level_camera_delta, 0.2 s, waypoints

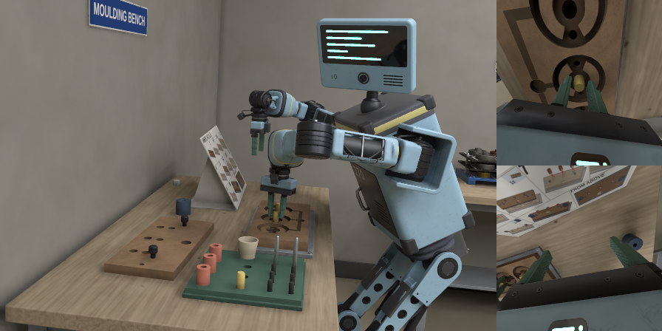R 60 348 2102, 1 100 0, 25 0 97, 110. L 121 485 1664, -1 100 -2, -89 0 46, 29. Base. Camera 519, 1 19 98, 100 -6 0

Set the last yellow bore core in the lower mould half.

R500500500 L500494500
